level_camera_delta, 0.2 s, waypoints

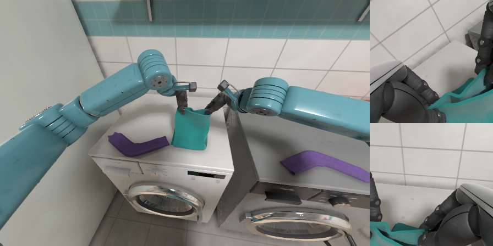R 90 269 396, -59 77 25, 33 -5 94, 0, tips 13 36 126, 21 50 126, 4 50 127. L -5 276 411, 18 98 4, -15 7 -99, 3, tips 15 -34 126, 22 -51 126, 3 -52 126. Base. Head 9 40. Camera 428, 0 65 76, 100 0 0

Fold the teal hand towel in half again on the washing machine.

R501510507498500500500t503518494i500490496m501494496 L500508508498500501497t502476492i498512494m501508496 B500500500 E500500
